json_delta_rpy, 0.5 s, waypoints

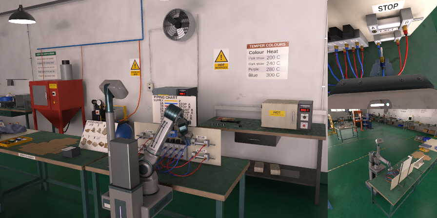R 563 -60 1024, 49 -3 -87, -7 -100 0, 14. Base. Camera -1289 -938 1625, 85 50 -16, 50 -86 -3

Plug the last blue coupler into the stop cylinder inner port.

{"arm": {"position": {"x": 56.4, "y": 14.5, "z": -21.9}, "rotation": {"roll": 0.1, "pitch": -0.1, "yaw": 4.0}, "grip": 0.00}}
